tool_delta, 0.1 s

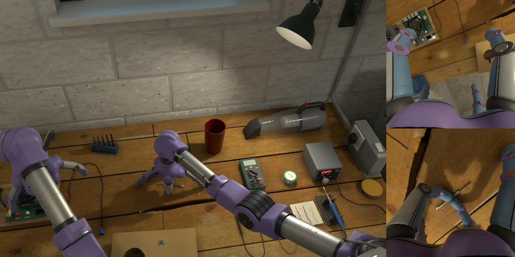R -84 1287 855, 0 100 0, 5 0 100, 0, tips 0 -9 162, 135 0 166, 0 10 163, -135 0 166. L -424 955 619, -4 98 17, 83 -6 55, 195, tips 0 110 179, 110 0 179, 0 -110 179, -110 0 179. Camera 2154, 0 74 67, 100 -1 0

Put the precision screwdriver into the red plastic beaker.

R500500495500500500500t500501499i494500504m500497498r507500505 L500500500
